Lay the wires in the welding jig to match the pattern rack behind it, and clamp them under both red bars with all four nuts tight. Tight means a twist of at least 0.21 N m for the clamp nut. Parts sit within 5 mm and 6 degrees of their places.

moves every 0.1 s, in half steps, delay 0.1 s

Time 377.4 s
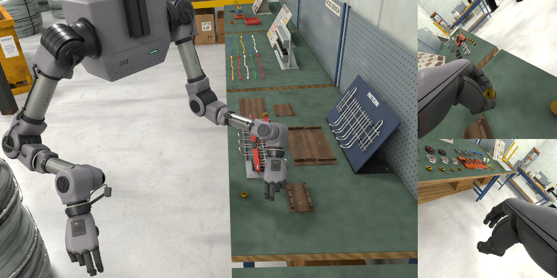C531 R412689413500600500528500404043t515518624i523575626m505575625r489540566l473538559e343640490 L543713505501600500512500599023t515474624i522437625m505436625r488458556l472461552e483654577

L529470587500446500500
L529470587500444500500
L528470589500444500500
L528470586500446500500
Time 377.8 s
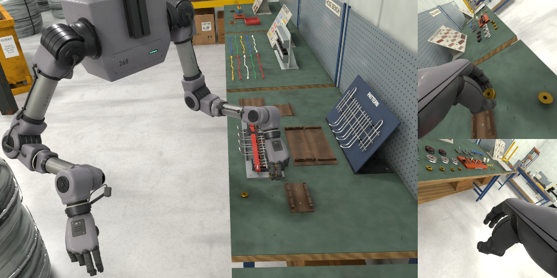C531 R412689413500600500528500404043t515518624i523575626m505575625r489540566l473538559e343640490 L548706523500600500473500596022t515474624i522437625m505436625r488457556l472460551e478655596

L528470586500446500500
L528472586500446500500
L528472589500446500500
L528470589500444500500
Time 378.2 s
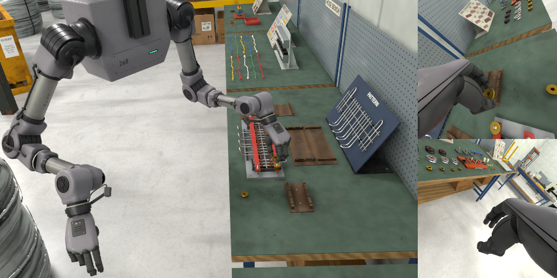C531 R412689413500600500528500404043t515518624i523575626m505575625r489540566l473538559e343640490 L554700542500600500437500578022t515474624i522437625m505436625r488457556l472460551e476652614

L527470585500446500500
L527470585500446500500
L527472582501448499500
L524474573503454500500
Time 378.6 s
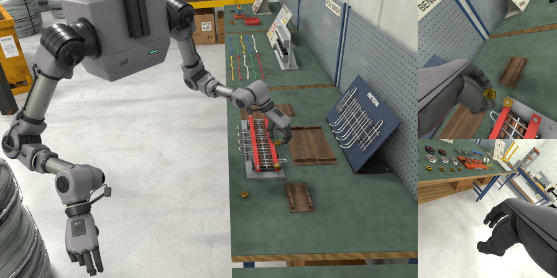C531 R412689413500600500528500404043t515518624i523575626m505575625r489540566l473538559e343640490 L560693561500600499412500548022t515474624i522437625m505436625r488457556l472460551e479645630

L518480557501462501500
L515484543500472500500
L508492523500484500500
L503498509
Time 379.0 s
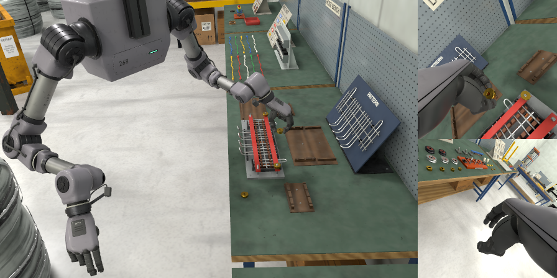C531 R412689413500600500528500404043t515518624i523575626m505575625r489540566l473538559e343640490 L563689572500600500403500524022t515474624i522437625m505436625r488457556l472460551e483639638

hold
hold
B500501501
B499504507
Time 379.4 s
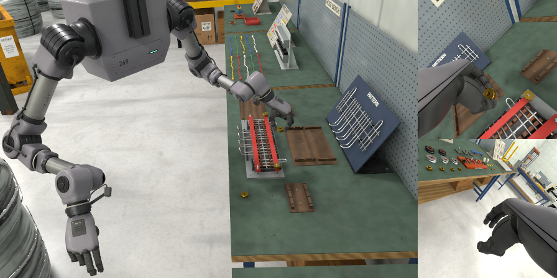C531 R412689413500600500528500404043t515518624i523575626m505575625r489540566l473538559e343640490 L563689572500600500403500523022t515474624i522437625m505436625r488457556l472460551e483639638

B498510517
B496518530
B494525541
B492530552
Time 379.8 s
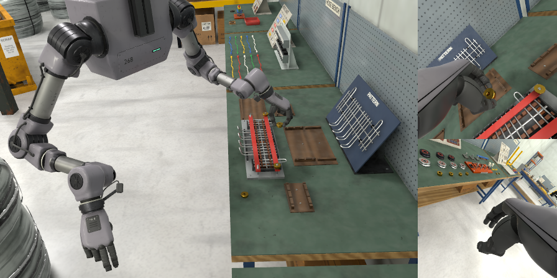C531 R427689418500600500535500407043t515518624i523575626m505575625r489540566l473538559e352640490 L565689589500600500401500515022t515474624i522437625m505436625r488457556l472460551e479639648

B490536562
B488541570
B487543573
B487545577
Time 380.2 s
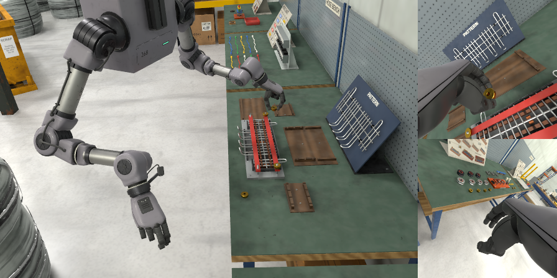C531 R461689438500600500553500415043t515518624i523575626m505575625r489540566l473538559e374640493 L563689633500600500400500496022t515474624i522437625m505436625r488457556l472460551e467639674

B487546579
L500500500 B487545578
B487542573
B488540569
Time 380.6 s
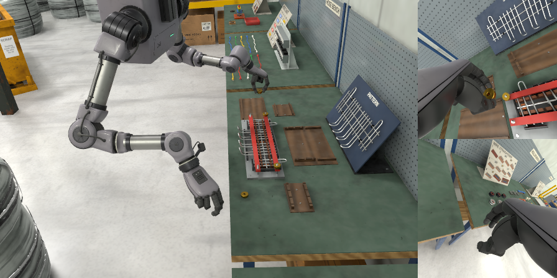C531 R495689468499600500571500430043t515518624i523575626m505575625r489540566l473538559e397640502 L550689680500600500404500473022t515474624i522437625m505436625r488457556l472460551e447639699

B490537564
B492532554
B494525542
B495518532
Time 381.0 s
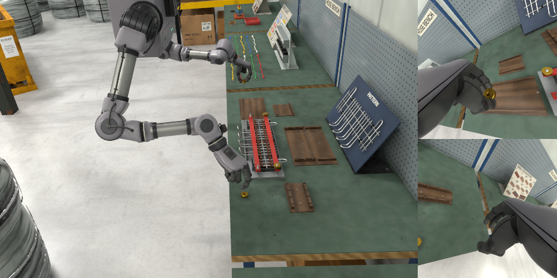C531 R515689494499600500582500442043t515518624i523575626m505575625r489540566l473538559e413640511 L533689713500600500409500458022t515474624i522437625m505436625r488457556l472460551e430639714

B497511520
hold
hold
hold
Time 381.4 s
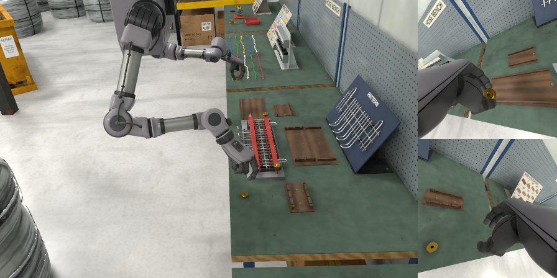C531 R519689499500600500584500445043t515518624i523575626m505575625r489540566l473538559e416640513 L529689719500600500411500454022t515474624i522437625m505436625r488457556l472460551e425639716

hold
hold
R503506506500488500500
R505514512500474500500t501505500i500497500m500498500r500500499
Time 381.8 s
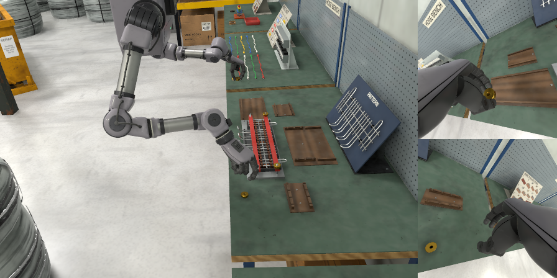C531 R519690500500600500585500448043t515518624i523575626m505575625r489540566l473538559e416640513 L529689719500600500411500454022t515474624i522437625m505436625r488457556l472460551e425639716

R506524519500460500500t500501500i500499500m500499500r500499500
R508530523500448500500t500504500i500498500m500498500r500500499
R512536527500438500500t500499500i500501500m500501500r500500501
R513540532501430499500
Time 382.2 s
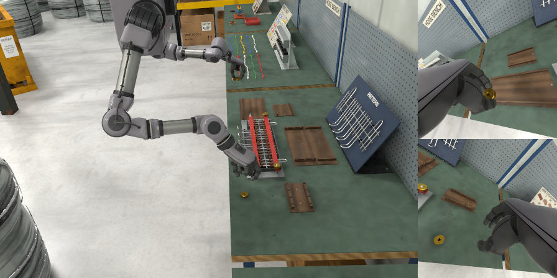C531 R521696504499600499598501482038t515521624i523573625m505574625r489540566l473538559e416639512 L529689719500600500411500454022t515474624i522437625m505436625r488457556l472460551e425639716

R514540533501428499500m500501500
R514540533500428500500
R514540533501428501500
R514542533503426500500 Lt502486496i500505499
